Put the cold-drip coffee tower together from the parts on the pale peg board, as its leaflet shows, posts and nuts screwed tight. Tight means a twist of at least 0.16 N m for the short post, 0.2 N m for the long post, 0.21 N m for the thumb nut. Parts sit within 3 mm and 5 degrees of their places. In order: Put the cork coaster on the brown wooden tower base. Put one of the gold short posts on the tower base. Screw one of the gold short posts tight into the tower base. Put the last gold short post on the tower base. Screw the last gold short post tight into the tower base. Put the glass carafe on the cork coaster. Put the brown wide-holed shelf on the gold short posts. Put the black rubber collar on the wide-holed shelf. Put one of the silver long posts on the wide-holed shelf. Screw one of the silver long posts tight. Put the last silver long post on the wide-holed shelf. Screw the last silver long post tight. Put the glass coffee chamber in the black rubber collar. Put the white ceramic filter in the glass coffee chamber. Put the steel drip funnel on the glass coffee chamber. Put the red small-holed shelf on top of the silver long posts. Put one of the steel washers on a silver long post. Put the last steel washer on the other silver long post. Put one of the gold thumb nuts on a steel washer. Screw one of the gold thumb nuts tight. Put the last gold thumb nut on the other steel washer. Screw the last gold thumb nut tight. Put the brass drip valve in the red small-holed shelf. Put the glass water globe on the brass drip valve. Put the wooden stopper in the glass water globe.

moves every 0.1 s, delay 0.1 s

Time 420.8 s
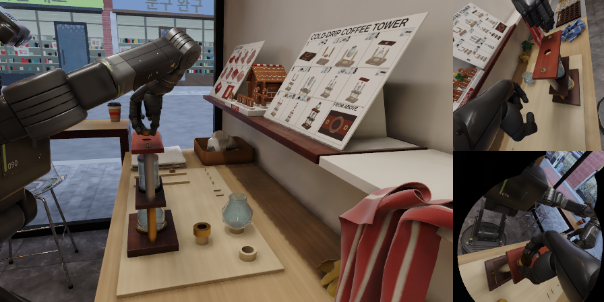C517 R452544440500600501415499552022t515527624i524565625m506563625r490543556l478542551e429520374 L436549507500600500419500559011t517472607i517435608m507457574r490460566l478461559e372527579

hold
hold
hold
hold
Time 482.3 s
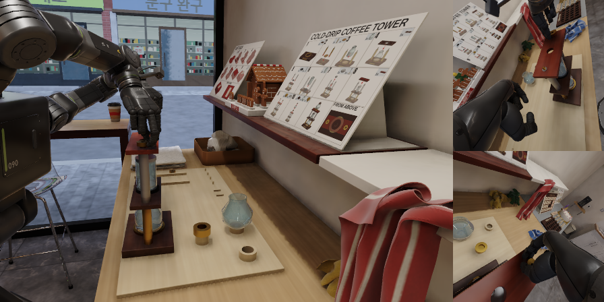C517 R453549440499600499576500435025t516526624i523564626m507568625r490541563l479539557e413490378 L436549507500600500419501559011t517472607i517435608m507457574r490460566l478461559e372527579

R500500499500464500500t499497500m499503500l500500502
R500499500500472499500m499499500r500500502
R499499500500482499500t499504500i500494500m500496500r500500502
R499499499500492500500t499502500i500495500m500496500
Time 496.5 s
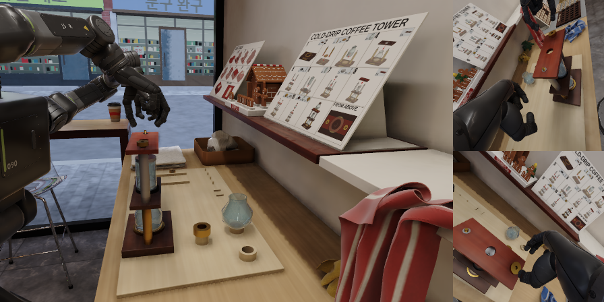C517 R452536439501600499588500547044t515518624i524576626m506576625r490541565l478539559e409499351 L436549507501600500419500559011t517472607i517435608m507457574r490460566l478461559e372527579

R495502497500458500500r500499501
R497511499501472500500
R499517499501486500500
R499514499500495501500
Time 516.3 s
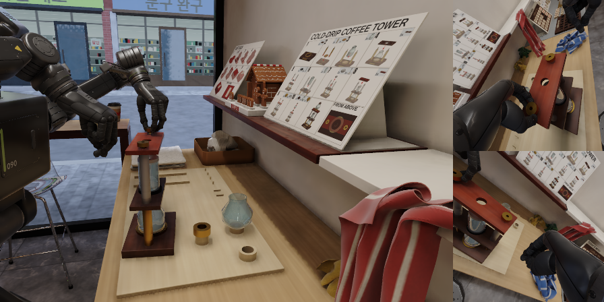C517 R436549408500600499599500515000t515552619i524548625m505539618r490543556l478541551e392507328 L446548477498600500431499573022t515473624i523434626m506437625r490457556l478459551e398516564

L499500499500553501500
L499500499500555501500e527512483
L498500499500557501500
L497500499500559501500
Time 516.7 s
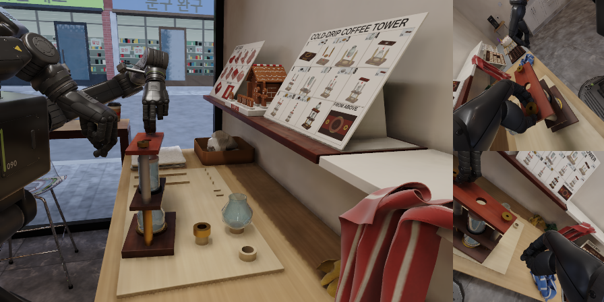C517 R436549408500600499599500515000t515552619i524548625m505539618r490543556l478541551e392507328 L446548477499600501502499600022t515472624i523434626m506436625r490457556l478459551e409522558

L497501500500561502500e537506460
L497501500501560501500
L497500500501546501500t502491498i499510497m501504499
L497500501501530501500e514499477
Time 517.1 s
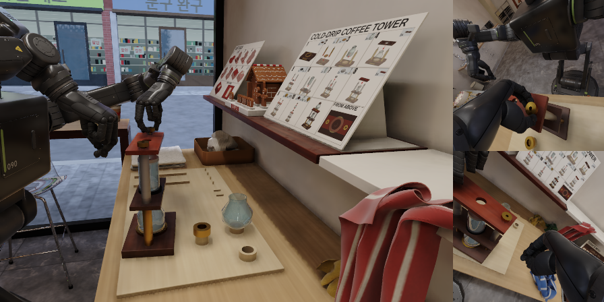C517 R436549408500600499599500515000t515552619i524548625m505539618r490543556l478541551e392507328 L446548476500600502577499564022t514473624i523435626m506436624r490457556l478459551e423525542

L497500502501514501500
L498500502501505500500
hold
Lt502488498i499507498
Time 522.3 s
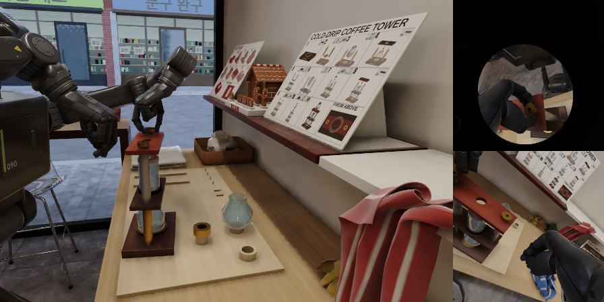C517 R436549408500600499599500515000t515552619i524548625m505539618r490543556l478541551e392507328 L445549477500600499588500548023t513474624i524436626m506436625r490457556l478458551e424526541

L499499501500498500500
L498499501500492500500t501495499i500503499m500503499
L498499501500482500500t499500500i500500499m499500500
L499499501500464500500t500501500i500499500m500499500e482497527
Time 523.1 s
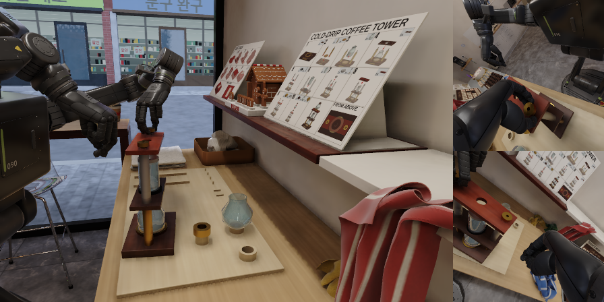C517 R436549408500600499599500515000t515552619i524548625m505539618r490543556l478541551e392507328 L445549477500600501514499599030t513477625i524433626m506431626r490457556l478458551e409524559

L500499499499442499500t501503500i499494499m500494499r500502506l501502505
L500498499499445499500t501501500r500502506l500502504
L499498499499448499500t501500500i500499500m500499500r500500503l501501506
L499499499499449499500m500501500r500500502e488476498
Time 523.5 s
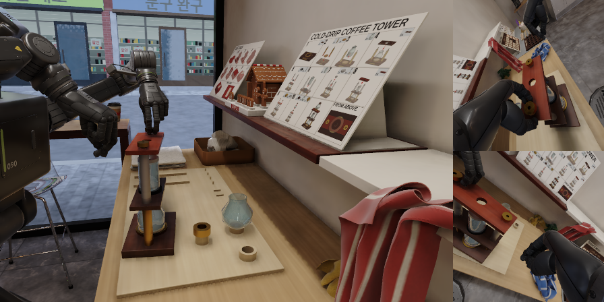C517 R436549408500600499599500515000t515552619i524548625m505539618r490543556l478541551e392507328 L445549477500600501438500579038t514479625i523427625m506425625r490460562l478460556e398517565

L500499499499450499500r500500502l501501504
L500498499500449500500m500501500r500500502l500500502
L500499499500447500500r500500502l500500501e509463470
L500499500500444500500t500497500i500502500m500501500r500500502
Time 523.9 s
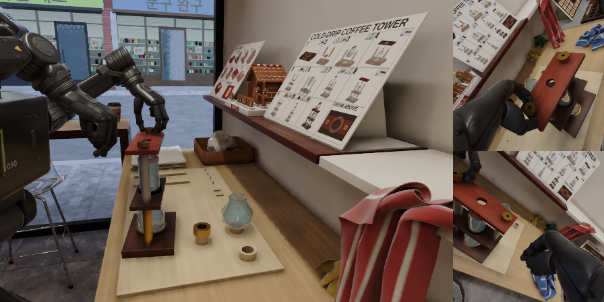C517 R436549408500600499599500515000t515552619i524548625m505539618r490543556l478541551e392507328 L446549477500600500401500515038t515480625i524427625m506427625r490460564l479461559e399504557

L500499500500441500500t500494500i500505500m500504500e515460451
L500499500501439500500i500505500
L499499500501439500500t500495500i500505500m500504500e515470443
L498499500501442501500t501500500i500505500m500504501e507472444
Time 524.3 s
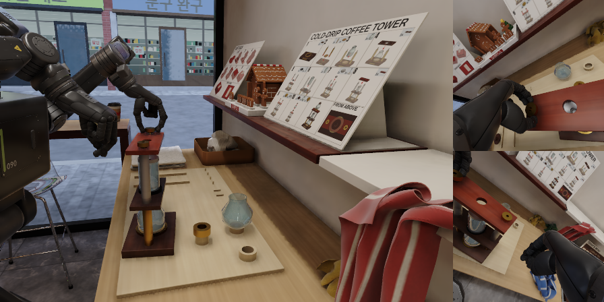C517 R435549408500600499599500515000t515552619i524548625m505539618r490543556l478541551e392507328 L446549477501600500425500434029t514475625i524433625m506431625r490460566l479461559e405490536

L499498500501454501500i500505500m500504501e501477455
L499498500501472500500i500505500m500505500
L499500501500493500500i500500499m500506500
L498500501500511501500m500506500
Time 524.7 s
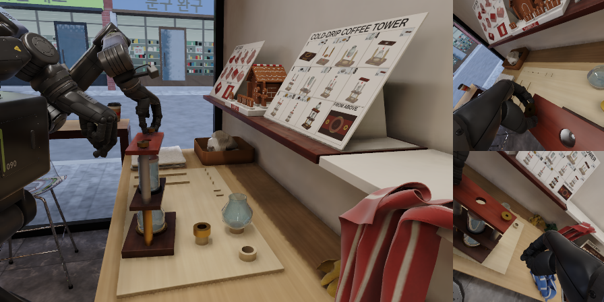C517 R436549408500600499599500515000t515552619i524548625m505539618r490543556l478541551e392507328 L446549477501600501460501408025t515476625i524436626m506436626r490460566l479461559e405484524

L498500501500533501500t501495499i500504499m500501499
L499500500499550500500t500490498i499506499m500502498r500500498l500500498e489513543
L500500500499558500500t500489498i499507499r500500497
L499499500500560500500m500503499r500500497l501500497
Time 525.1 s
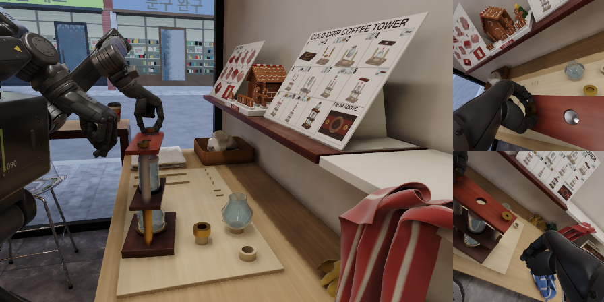C517 R435549408500600499599500515000t515552619i524548625m505539618r490543556l478541551e392507328 L446549477500600500413500450023t515474624i524436625m506437625r490460564l479461558e402490540

L499499500500559500500i499508498m500504498r500500497
L499499500500558500500t500489497i499509498m500506498r500500497l501499498
L499499500500556500500r500500497l500500498
L498499500499552500500m500505498r500500497l500500498
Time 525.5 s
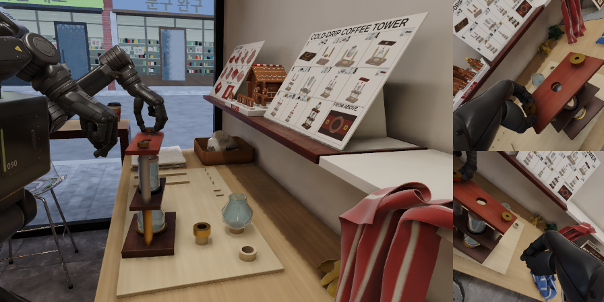C517 R436549408500600499599500515000t515552619i524548625m505539618r490543556l478541551e392507328 L446549477500600501405500532022t515474624i525436626m506437625r490460560l479460555e398507560

L498499500499551500500l500500498
L499500500500551500500r500499497l500499498
L499500500500551501500
L498500501500553501500
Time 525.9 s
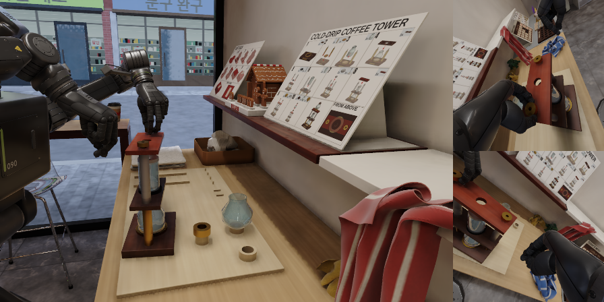C517 R436549408500600499599500515000t515552619i524548625m505539618r490543556l478541551e392507328 L446549476502600501453500588022t515473624i525436626m506436625r490459557l479460552e400519565

L498500501500554501500r499499499l500499499
L498499501500556502500
L498499501501560502500
L497500501501562501500t501490498m500506498r500498499l500499499e538505461
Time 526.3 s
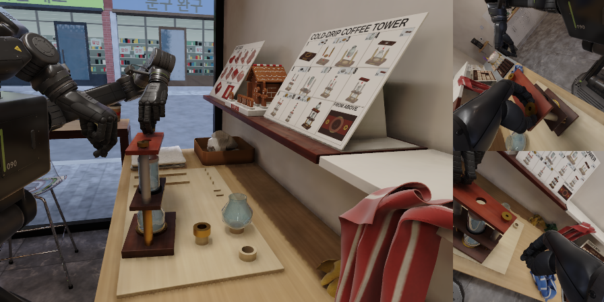C517 R436549408500600499599500515000t515552619i524548625m505539618r490543556l478541551e392507328 L446549476501600500532500595022t514473624i525436626m506436625r490458556l478459552e413526556

L497500502500560501500
L498499502500547501500
L498499502501530501500e515500477
L498499502501515500500t504489498
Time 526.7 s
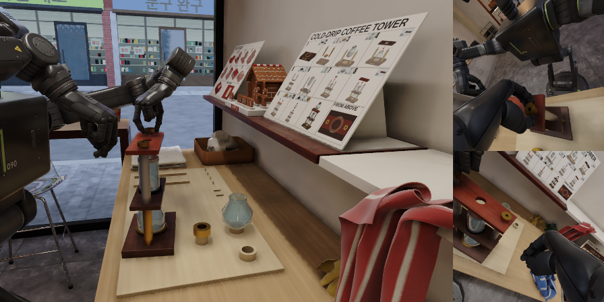C517 R436549408500600499599500515000t515552619i524548625m505539618r490543556l478541551e392507328 L445549476500600499585500553022t513474624i525437626m506436625r490457556l478458551e423527542

hold
hold
hold
L499499502500492500500t503490498i498507498m500505498
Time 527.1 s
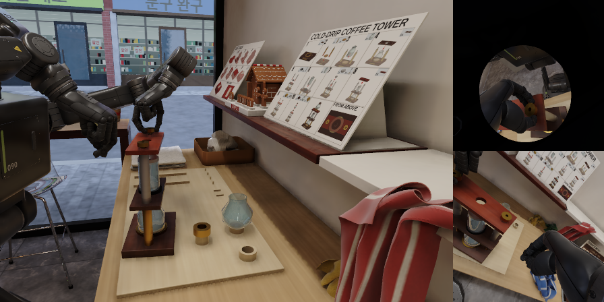C517 R436549408500600499599500515000t515552619i524548625m505539618r490543556l478541551e392507328 L445549476500600499588500548022t514474624i524437626m506436625r490457556l478458551e424526541

L499499502500481500500t501496499i499503499m500502499
L499499502500464500500t500501500i500499500m500499500e481496527
L499499501500448500500m500499500
L499500501500440500500t501502500i500498500m500499500
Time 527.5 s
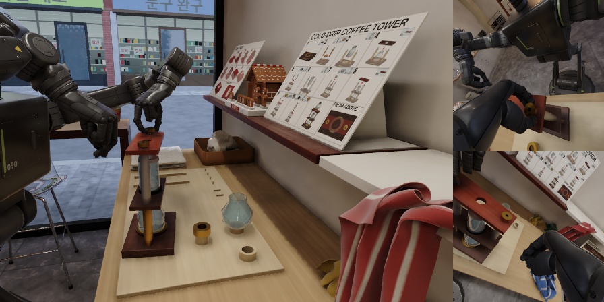C517 R436548408501600499599500515000t515552619i524548625m505539618r490543556l478541551e392506328 L445549477501600500555499583026t513475624i525436626m506434626r490457556l478458551e417525551

L500500501499438500500t501502500i500498500m500499500e462495538
L501499500499440500500t500505500i500495500m500497499
L500498500499442499500t500505500i499491499m500494499r500501502l500500503
L500499500499446499500t501502500i499492499m500494499r500502506l500501504e474484514
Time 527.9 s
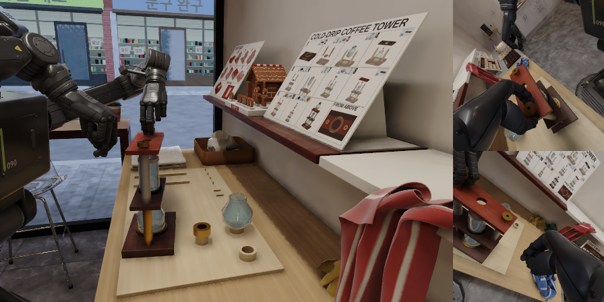C517 R436549408500600499599500515000t515552619i524548625m505539618r490543556l478541551e392506328 L446549477500600502473499596035t514479624i524430626m507429625r490457556l478458551e403522563

L499498499498448499500i499496500m500497500r500502504l501503506
L499498498499449499500i500501500r500502506l501501503
L499498498499449499500i500502500m500501500r500501505l500500502e496472490
L500499499500450499500m500501500l500500502
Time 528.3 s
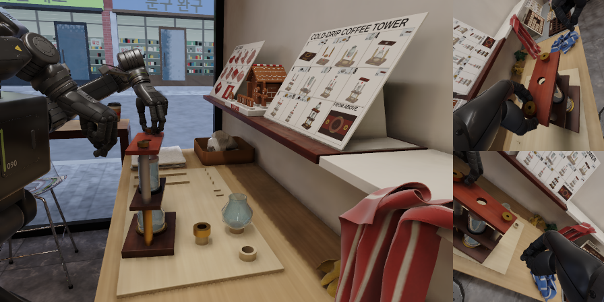C517 R436549408500600499599500515000t515552619i524548625m505539618r490543556l478541551e392507328 L446549477500600500414500551038t515480624i524427625m507426625r490460564l478459557e398512563

L500499499500447500500r500500502
L499499499500444500500t500498500i500502500m500502500r500500501l501501502e514461460
L499499500500441500500t500495500i500505500m500505500r500500501
L499499500500440500500t500495500i500505500e515463446
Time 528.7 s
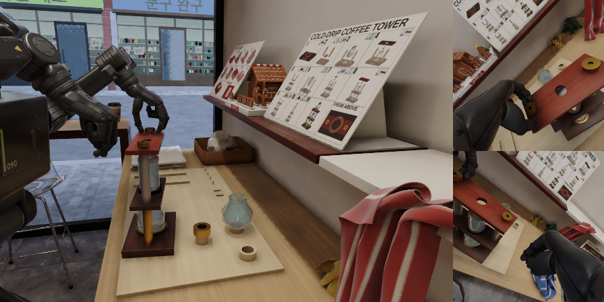C517 R436549408500600499599500515000t515552619i524548625m505539618r490543556l478541551e392507328 L446549477500600500404500472034t515478624i524429625m507429625r490460566l479460559e403497548

L499499500501440500500t500495500i500505500m500505500e512467443
L499499500501441500500t501500500i500505500m500505500e506469443
L499500500501455501500t501500500i500505500m500505500
L499499500500472501500i500505500m500505500e499486472
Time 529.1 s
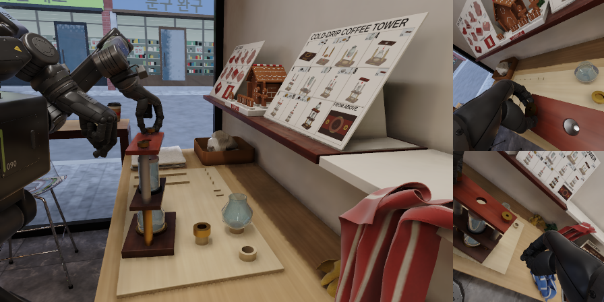C517 R436549408501600499599500515000t515552619i524548625m505539618r490543556l478541551e392507328 L446549477501600501453501412026t515476625i524435626m507435625r490460566l479461559e406486527

L499500501500493501500t500498500i500501500m500501500e492488487
L499499501500511500500t500494499i499502499m500501499r500500499
L498499500500533500500t501489497i499503498m500503498r500500497l500500498
L499499500500550501500t500487497i499505498m500505498
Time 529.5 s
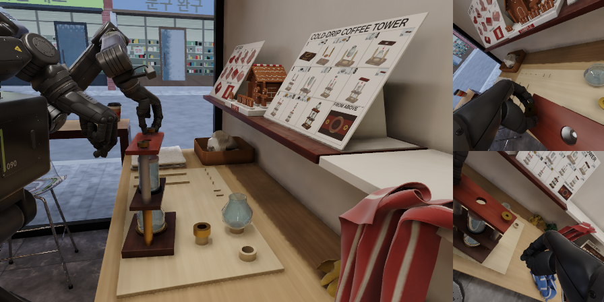C517 R436549408500600499599500515000t515552619i524548625m505539618r490543556l478541551e392507328 L446549477500600501441501419024t516475624i524436625m507436625r490460565l479460559e403484528

L499499501500558500500i499506498r500500497l501500497
L499499501499560500500r500500497
L499499501499559500500t499490498r500500497l501499498
L499499500500558500500r500500497l500500498e486540549
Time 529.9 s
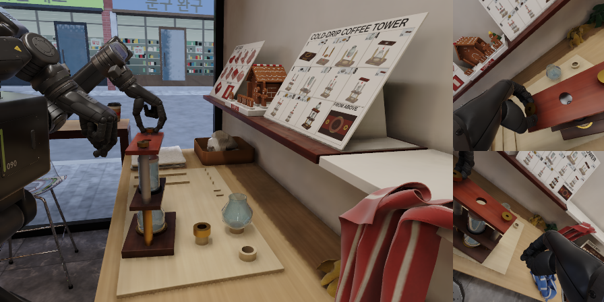C517 R436549408500600499599500515000t515552619i524548625m505539618r490543556l478541551e392507328 L446549477500600501400500492023t516474624i524436625m507436625r490460561l479460555e399497551

L499499500500555500500
L499499500499553500500r500499497l500500498
L499499500499552500500
L499499501499551500500
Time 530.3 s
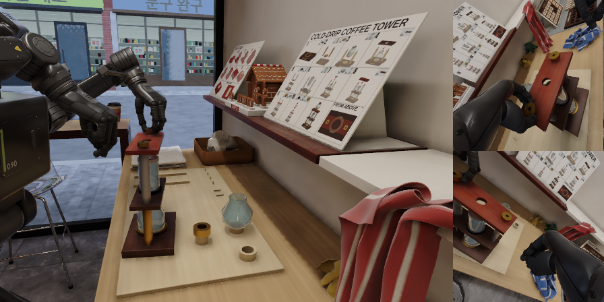C517 R436549408500600499599500515000t515552619i524548625m505539618r490543556l478541551e392507328 L446549476501600501424500565023t515473624i524435625m507436625r490459558l479460553e397513564

L499500500499550501500m499506498r500499498l500499498
L499500500500552501500
L498500500500554501500
L498500501500557501500r499499499l500499499e531511478
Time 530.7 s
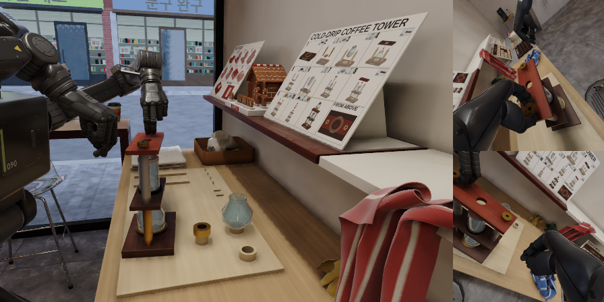C517 R436549408501600499599500515000t515552619i524548625m505539618r490543556l478541551e392507328 L446549476502600500490500599023t515473624i523435625m506436625r490459556l478459551e404522562

L498499501500560501500
L498499500500561501500e538506462
L498499500500560501500
L498499501500547501500e526500466
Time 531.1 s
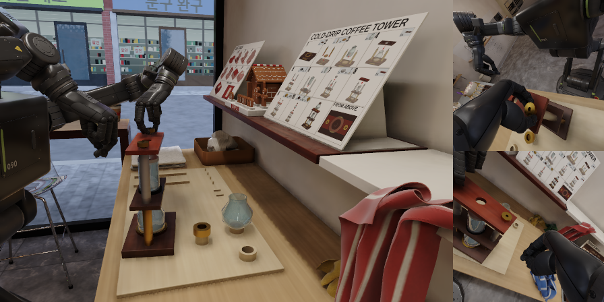C517 R436549408500600499599500515000t515552619i524548625m505539618r490543556l478541551e392506328 L445549476501600499570500572023t515473624i523435625m506436625r490458556l478458551e419525547

L498499501501531501500
L498499501501515500500
hold
hold
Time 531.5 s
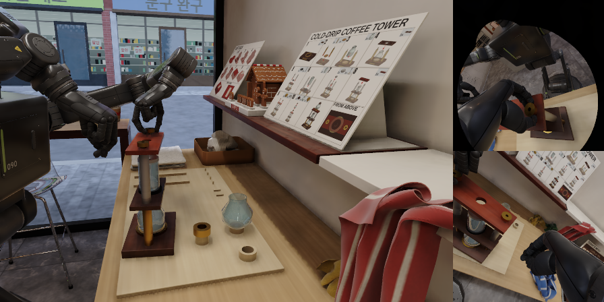C517 R436549408500600499599500515000t515552619i524548625m505539618r490543556l478541551e392507328 L445549476500600499587501549023t514474624i523436625m506436625r490458556l478458551e423524541

hold
L499499501500492500500t500491498i500504499m500505498r500499500
L499499501500482500500t500496499i500502500m500502499
L498499501500464500500t501500500i500499500m500499500r500501500e481496526
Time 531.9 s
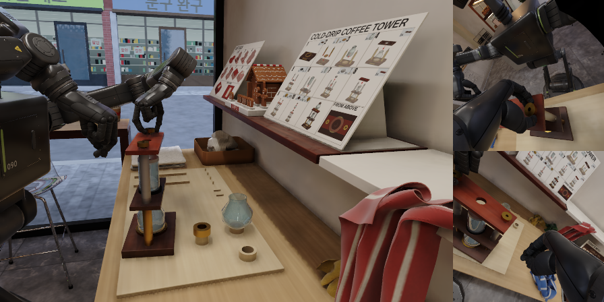C517 R436549408500600499599500515000t515552619i524548625m505539618r490543556l478541551e392507328 L445549476500600500581501559023t513474624i524436625m506436625r490457556l478458551e422525544

L499499501500448499500t501501500m500499500r500501500
L499499501500441499500t501502500i500498500m500498500
L500499501499439500500t501502500i500498500m500498500e462493536
L500499500499441500500t501505500i500495500m500496500l500500501
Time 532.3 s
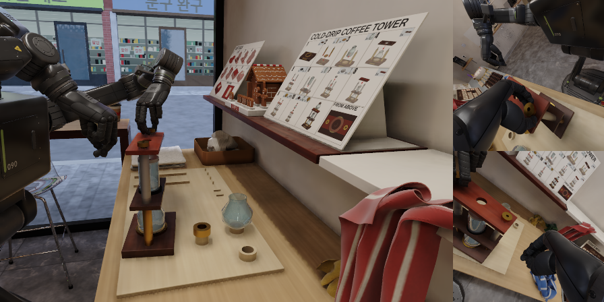C517 R436549408500600499599500515000t515552619i524548625m505539618r490543556l478541551e392507328 L445549477500600501514499599028t514476624i524434625m506432626r490458556l478458551e408522559

L500498500499443499500t501504500i500494500m500494499r500501504l500501501
L500498500499446499500t501502500i500495500m500494499r500501503l501502505
L499498500499448499500m500498500r500501507l501503505e480479505
L499499499500450499500i500499500l501501505
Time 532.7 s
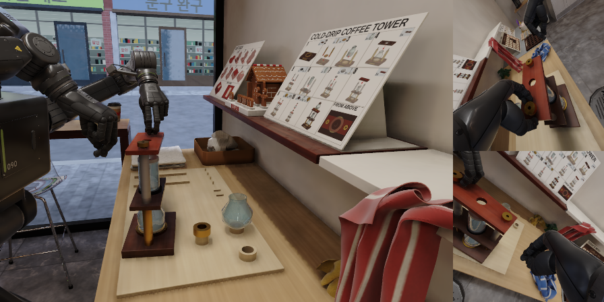C517 R436549408500600499599500515000t515552619i524548625m505539618r490543556l478541551e392507328 L446549477500600500438500579038t515480624i524427625m506426625r490460560l478460555e397516565

L499499499500450499500r500500503l500500504
L500499499500448500500r500500502e502466479
L500499499500447500500m501500500r500500502
L500499500500444500500t500498500i500502500m501502500r500500502l501500501e511459458
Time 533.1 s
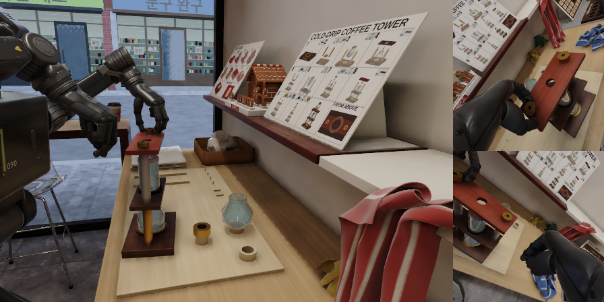C517 R436549408500600499599500515000t515552619i524548625m505539618r490543556l478541551e392507328 L445549477500600500401500515037t515480624i524427625m506427625r490460564l478460559e397502557

L500499500501442500500t500495500i500504500m500505500
L500499500501440500500t500495500i500504500m500505500r500500501e514463443
L499499500501439500500t500496500i500504500m500505500
L499499500501441500500t500501500i500504500m500505500
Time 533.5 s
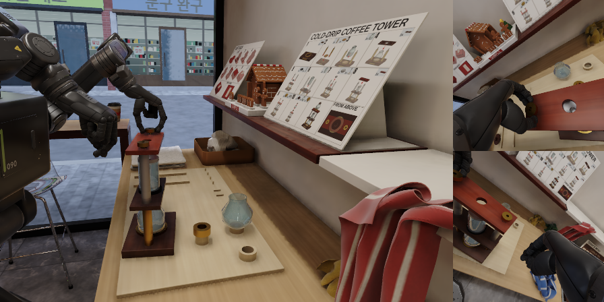C517 R436549408500600499599500515000t515552619i524548625m505539618r490543556l478541551e392507328 L446549477501600500425500434029t515476624i524432625m506432625r490460566l479461559e403488535

L499499500501454500500i500504500m500505500e511488459
L499500500501472501500i500505500m500505500
L499500501500492501500i500505500m500501500
L498500501500511501500i500505500m500500499
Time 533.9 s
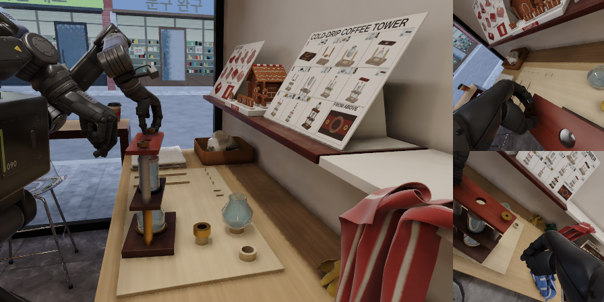C517 R436549408500600499599500515000t515552619i524548625m505539618r490543556l478541551e392507328 L446549477500600501460501408026t515477624i524437626m506436626r490460566l479461559e406485524

L498500501500533500500t501495499i499501499m500503498
L498499500500551500500t501490498i499502498m500505498r500500497l500500498e489513542
L498499500500559500500t500490498i499504498m500505499
L498499500500560500500t500491498i499506498m500505499r500500497l501500497e485529556
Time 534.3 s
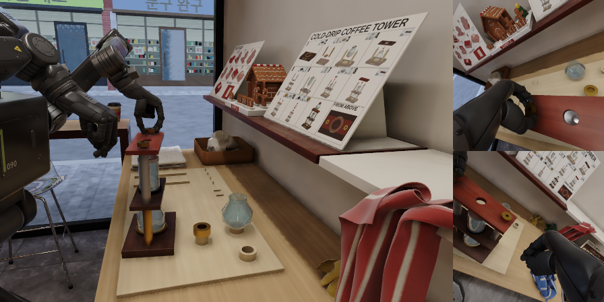C517 R436549408500600499599500515000t515552619i524548625m505539618r490543556l478541551e392507328 L446549477500600501413501450023t516474624i524435625m506437625r490460564l479460558e402490540

L499499500500560500500t499491498i499508498m500506498r500500497
L499499500500558500500l501500498
L498499500499555500500r500500497l500500498e487539539
L498499500499553500500l500500498
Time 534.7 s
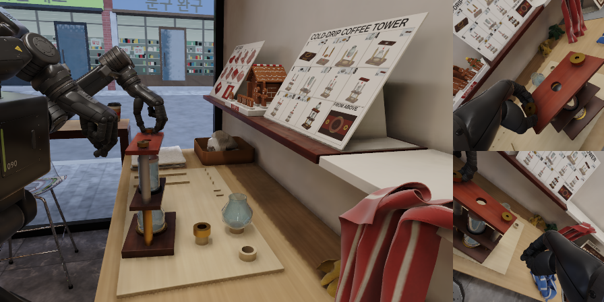C517 R436549408500600499599500515000t515552619i524548625m505539618r490543556l478541551e392507328 L446549477501600501406500533023t516474624i524436625m507437625r490460561l479460555e397506560

L498499500499551500500r500499497l500500498
L498499500500551501500
L498499500500550501500t499491498r500499498l500499498
L498499501499552501500
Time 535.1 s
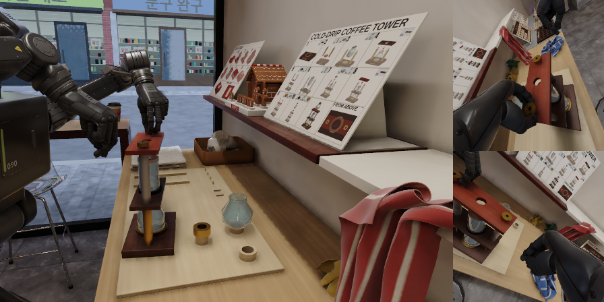C517 R436549408500600499599500515000t515552619i524548625m505539618r490543556l478541551e392507328 L446549476501600501453500588023t516474624i524436625m507437625r490459558l479460553e399518564

L498499501499554501500
L498499501500557501500t499492498r499499499l500499499
L498499501500560501500e536508469
L498499501500561501500
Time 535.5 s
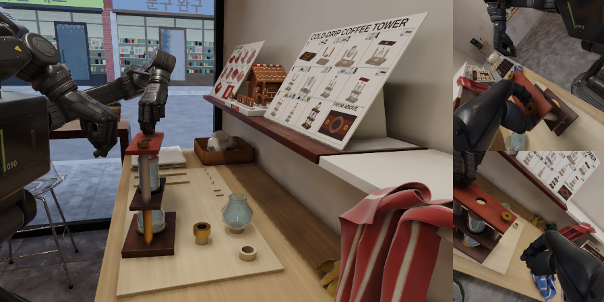C517 R436549408500600499599500515000t515552619i524548625m505539618r490543556l478541551e392506328 L446549476501600500533500595023t515473624i524436625m507436625r490458557l478459551e412524556

L497499501500560501500r500498499e535502459
L497499501501548501500
L498499501501531501500t500495499i499505499m500505499
L498499502500515500500t501494499i499504499
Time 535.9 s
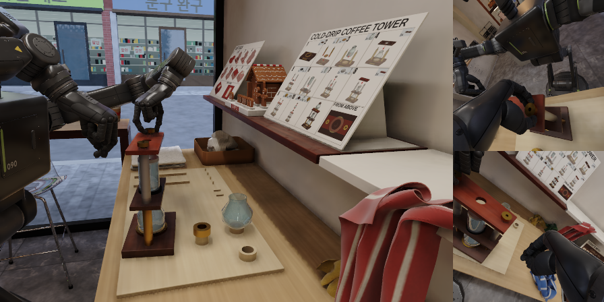C517 R436549408500600499599500515000t515552619i524548625m505539618r490543556l478541551e392507328 L445549476500600499585500552023t514475624i524437625m507437625r490457556l478459551e423525542

L499499502500505500500
Lt501492499
Lt501491498
Lt501492498
L499500501500493500500t500497499i500502499m500502499
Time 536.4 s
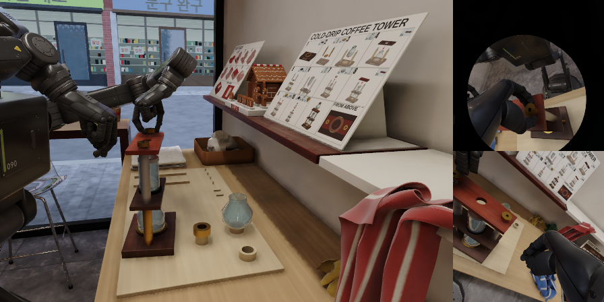C517 R436549408500600499599500515000t515552619i524548625m505539618r490543556l478541551e392507328 L445549476500600499588501548023t514475624i524436625m507437626r490457556l478459551e424525541

L498500501500484500500t500501500i500499500m500499500
L499499502500468500500t500501500e484497525
L500499501500451500500t501502500i500498500m500498500
L499499501500441499500t501502500i500498500m500498500e465494540
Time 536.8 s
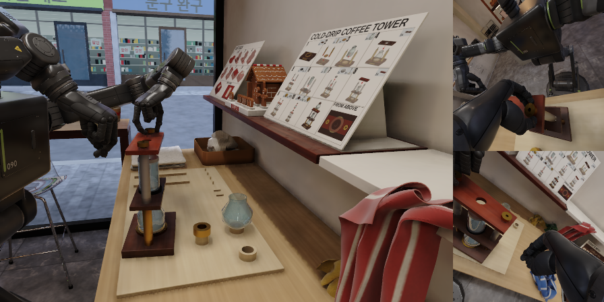C517 R436549408500600499599500515000t515552619i524548625m505539618r490543556l478541551e392506328 L445550476500600500567500575027t513476624i524435625m507434626r490457556l478459551e417525550

L499500501500440499500t500505500i500495500m500496499
L500499500499440500500t501503500i500493500m500492499r500500503l500501504e463490531
L500499499499443500500t501501500m499493499r500502506l500501503
L500498499499445499500r500504505l501502506
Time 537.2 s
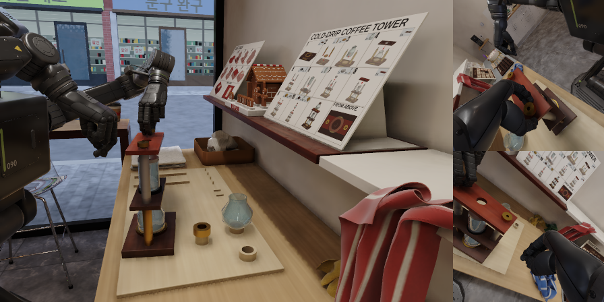C517 R436549408500600499599500515000t515552619i524548625m505539618r490543556l478541551e392506328 L445550477500600501486499599037t514480624i524429625m507428625r490457558l478459553e403520563

L499498499499447499500m499500500r500502505l501501504e479481507
L499498499499449499500m500502500r500499503l501501504
L499499500500450499500r500499503l500500502
L499499500500450499500r500500502e500468482
